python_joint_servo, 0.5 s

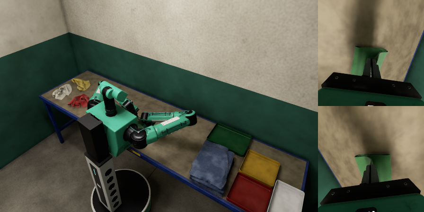R joints 94 25 -110 138 57 -87 32, 401 -73 97, 41 -3 -91, -91 7 -42, 3. L joints 77 46 -94 143 50 -91 4, 415 147 100, 41 -3 -91, 91 -6 41, 4. Torso joints 606. Base. Camera -609 -1009 1470, 59 51 -63, 65 -76 0
right.servo_j([1.649, 0.429, -1.926, 2.414, 0.999, -1.526, 0.560])
right.gripper.move(0.003)
left.servo_j([1.350, 0.795, -1.638, 2.494, 0.871, -1.591, 0.070])
left.gripper.move(0.004)
torso.move(0.606)
base.move(0.000, 0.000, 0.000)

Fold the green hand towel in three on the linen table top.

right.servo_j([1.567, 0.356, -2.013, 2.452, 0.829, -1.611, 0.695])
right.gripper.move(0.000)
left.servo_j([1.315, 0.790, -1.673, 2.518, 0.788, -1.604, 0.102])
left.gripper.move(0.005)
torso.move(0.607)
